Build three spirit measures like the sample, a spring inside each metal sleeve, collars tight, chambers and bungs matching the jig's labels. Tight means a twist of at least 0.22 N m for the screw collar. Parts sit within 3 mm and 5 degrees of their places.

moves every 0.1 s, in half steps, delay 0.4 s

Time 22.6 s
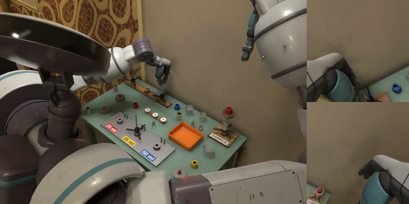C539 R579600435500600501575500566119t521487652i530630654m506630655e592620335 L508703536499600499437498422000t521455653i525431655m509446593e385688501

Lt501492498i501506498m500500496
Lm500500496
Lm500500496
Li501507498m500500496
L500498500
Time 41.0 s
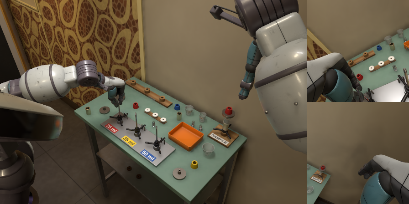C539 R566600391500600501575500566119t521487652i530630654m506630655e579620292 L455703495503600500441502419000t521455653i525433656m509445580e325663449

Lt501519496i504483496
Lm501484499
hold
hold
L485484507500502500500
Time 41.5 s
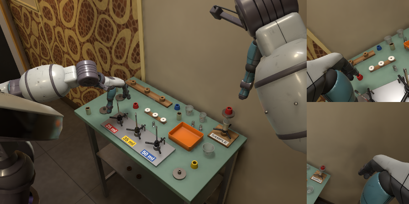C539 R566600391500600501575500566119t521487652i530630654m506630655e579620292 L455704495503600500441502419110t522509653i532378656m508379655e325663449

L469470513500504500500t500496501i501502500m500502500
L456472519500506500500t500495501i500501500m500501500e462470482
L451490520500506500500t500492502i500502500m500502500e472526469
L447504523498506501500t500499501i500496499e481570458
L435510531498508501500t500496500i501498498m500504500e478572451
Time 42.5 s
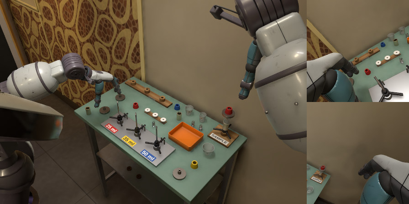C539 R566600391500600501575500566119t521487652i530630654m506630655e579620291 L439700502503600500435502424113t521508653i534377655m509374654e317668441

L424542534498510504500t500495499i500511499m500511500
L438540528500508503500t500492500i500510500m500511500
L457534520501506502500t500490500i500510500m500511500
L473532512t500489500i500511500m500511500
L487520506t500489500i500511500m500511500
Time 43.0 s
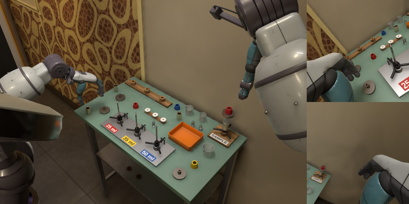C539 R566600391500600501575500566119t521487652i530630654m506630655e579620291 L417709512501600499427500431086t522497653i534391655m509390654e310678428

Lt500489500i500511500m500511500
L500502500t500490500i500505500m500505500
Lt500490500i500505500m500505500
Lt500501500i500501500m500501500
Lt500502500
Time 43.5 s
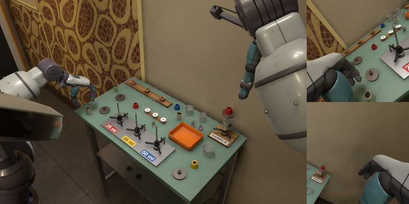C539 R566600391500600501575500566119t521487652i530630654m506630655e579620292 L409716515500600499425500434054t522482653i534408655m509407654e308681423

Lt500499500i500501500m500502500
Lt500495500
Lt500494500
L502502499t500498500i500502500
L505512493t500499500i500501500
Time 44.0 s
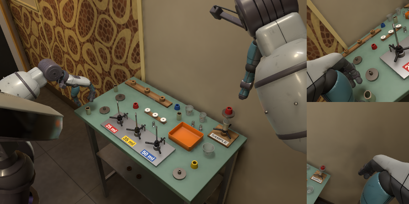C539 R566600391500600501575500566119t521487652i530630654m506630655e579620292 L409716515500600499425499434043t522476653i534413655m509413654e308681423

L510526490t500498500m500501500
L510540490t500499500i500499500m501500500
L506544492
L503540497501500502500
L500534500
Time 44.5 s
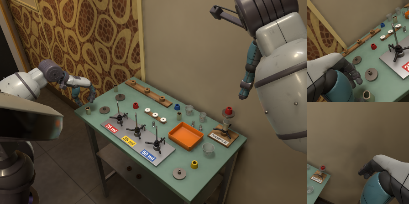C539 R566600391500600501575500566119t521487652i530630654m506630655e579620292 L410717515500600499425499434036t522471653i534415655m509415654e308682423

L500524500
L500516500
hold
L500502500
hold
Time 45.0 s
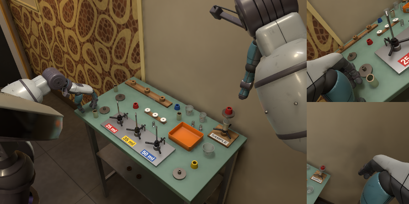C539 R566600391500600501575500566119t521487652i530630654m506630655e579620292 L411727514499600499425499434035t522470653i534415655m510415654e309685421

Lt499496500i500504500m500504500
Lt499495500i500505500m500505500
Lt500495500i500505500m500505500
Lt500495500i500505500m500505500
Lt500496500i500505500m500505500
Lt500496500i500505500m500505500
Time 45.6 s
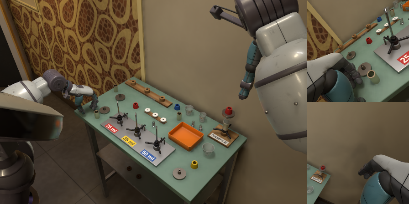C539 R566600391500600501575500566119t521487652i530630654m506630655e579620292 L411728513499600499425499434031t521468653i534416655m510417654e309685420

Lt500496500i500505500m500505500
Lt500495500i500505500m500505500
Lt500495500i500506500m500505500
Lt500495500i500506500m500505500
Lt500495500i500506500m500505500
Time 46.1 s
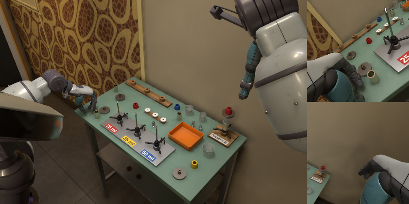C539 R566600391500600501575500566119t521487652i530630654m506630655e579620292 L411728513499600499425499434017t522461653i534424655m510425655e309685420

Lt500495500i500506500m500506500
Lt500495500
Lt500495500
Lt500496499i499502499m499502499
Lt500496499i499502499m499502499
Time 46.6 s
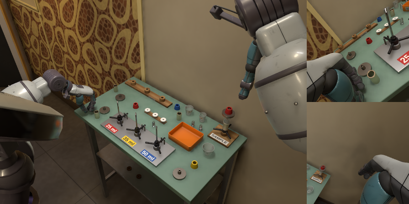C539 R566600391500600501575500566119t521487652i530630654m506630655e579620292 L411728513499600499425499434001t522454653i534433655m510432655e309685420

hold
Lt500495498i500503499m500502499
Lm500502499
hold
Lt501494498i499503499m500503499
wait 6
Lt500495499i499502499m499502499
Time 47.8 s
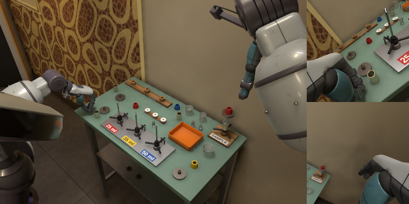C539 R566600391500600501575500566119t521487652i530630654m506630655e579620292 L411728513499600499425499434000t522449653i534436655m509437654e309685420

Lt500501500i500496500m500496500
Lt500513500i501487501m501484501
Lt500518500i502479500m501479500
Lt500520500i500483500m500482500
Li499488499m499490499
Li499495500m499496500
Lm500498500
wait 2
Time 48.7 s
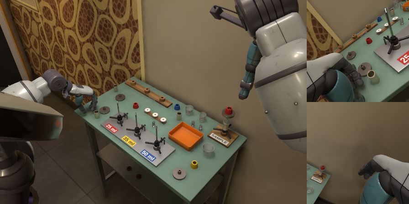C539 R566600391500600501575500566119t521487652i530630654m506630655e579620292 L411728513499600499425499434027t521465653i535418655m510417654e309685420

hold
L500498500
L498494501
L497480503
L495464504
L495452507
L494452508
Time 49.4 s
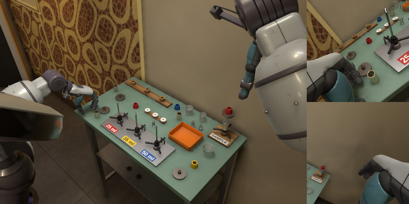C539 R566600391500600501575500566119t521487652i530630654m506630655e579620292 L411728513499600499425499434038t521471653i534413655m509413654e309685420

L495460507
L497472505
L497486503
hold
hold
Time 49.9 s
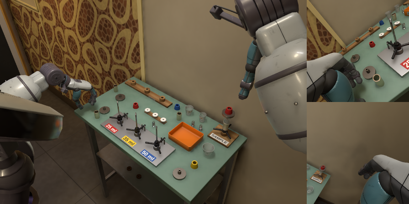C539 R566600391500600501575500566119t521487652i530630654m506630655e579620292 L410720515500600499425499434038t521471653i534413655m509413654e308683422

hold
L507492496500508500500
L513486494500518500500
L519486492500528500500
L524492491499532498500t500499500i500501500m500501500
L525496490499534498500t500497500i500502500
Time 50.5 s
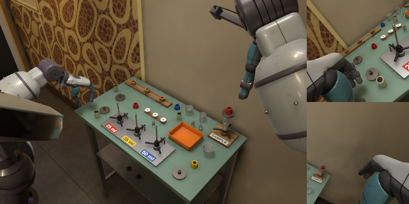C539 R566600391500600501575500566119t521487652i530630654m506630655e579620292 L409716515499600499425499434038t521471653i534413655m509413654e308681423

L525498490499536498500t500499500
L525500490500536500500t500499500
L525500490499536498500t500496499i500503499m500503499
L524502488499536498500t500500501i500501500m500501500
L524504491499534498500t500497500i500502500m500502500
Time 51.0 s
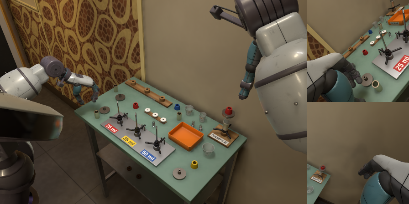C539 R566600391500600501575500566119t521487652i530630654m506630655e579620292 L414714513500600499412499453037t522470653i534414655m509413654e309677427

L522508489498530501500t500502501i500498501m500500501
L518506493498526501500
L513506494500518500500m500499500
L509508495499512498500
L505506496
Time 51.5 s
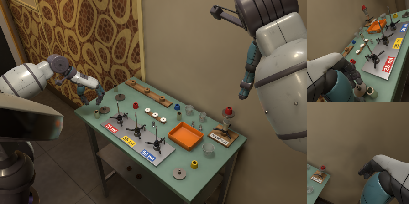C539 R566600391500600500575500566119t521487652i530630654m506630655e579620292 L420714510500600499402500482032t522468653i534416654m509415654e313673434

L502502499500502500500
L500500500
hold
hold
L499512493e495502494
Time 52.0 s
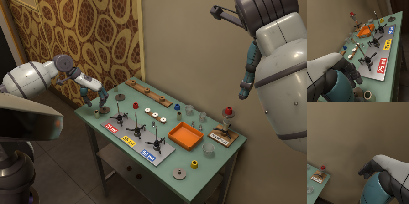C539 R566600391500600500575500566119t521487652i530630654m506630655e579620292 L423716509500600499400500497034t522469654i534415655m509415654e316671437

L497524484e493508488
L499538483
L500542490502500499500
L499542496
L499536498
L500526500
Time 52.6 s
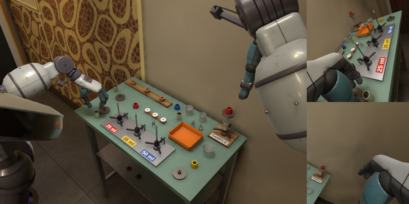C539 R566600391500600501575500566119t521487652i530630654m506630655e579620291 L423718507499600499400499497034t522469654i534415655m509414654e315672436

L500516500
L500508500
hold
L502500499
Lt500497499i500504499m500501500
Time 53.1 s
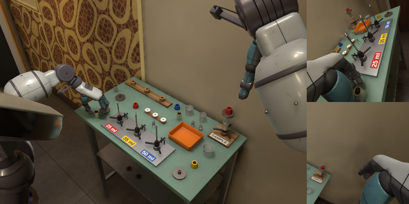C539 R566600391500600501575500566119t521487652i530630654m506630655e579620291 L423727506500600499400500497034t522469654i534415655m509414654e315676434

Lt500494499i500507499m500505500
Lt500494500i500506500
Lt500497500i500504500m500505500
Lt500498500i500504500m500505500
Lt500497500i500505500m500505500
